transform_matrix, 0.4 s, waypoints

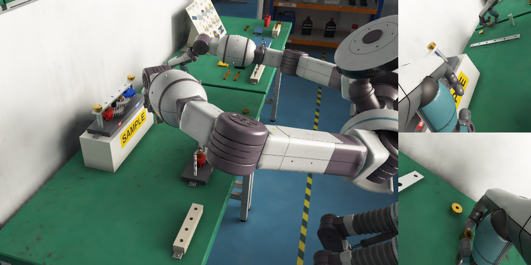R 1023 -455 11, 9 0 -100, 99 6 9, 5, tips 24 38 132, 27 73 134, 9 54 88. L 848 118 154, 5 -4 -100, -70 71 -7, 16, tips 24 -33 133, 26 -84 135, 9 -54 93. Base. Camera 265 1194 877, 30 -78 -55, -93 -36 0
right matrix: -0.064 0.994 0.093 1.023 0.998 0.065 0.000 -0.455 -0.006 0.093 -0.996 0.011; gripper: 0.005; thumb: 0.024 0.038 0.132; index: 0.027 0.073 0.134; middle: 0.009 0.054 0.088
left matrix: -0.713 -0.699 0.052 0.848 -0.701 0.712 -0.042 0.118 -0.007 -0.067 -0.998 0.154; gripper: 0.016; thumb: 0.024 -0.033 0.133; index: 0.026 -0.084 0.135; middle: 0.009 -0.054 0.093
base: 0.000 0.000 0.000

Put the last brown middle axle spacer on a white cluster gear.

right matrix: -0.064 0.994 0.093 1.023 0.998 0.065 0.000 -0.455 -0.006 0.092 -0.996 0.032; gripper: 0.000; thumb: 0.025 0.043 0.131; index: 0.028 0.067 0.133; middle: 0.009 0.054 0.083
left middle: 0.009 -0.054 0.092
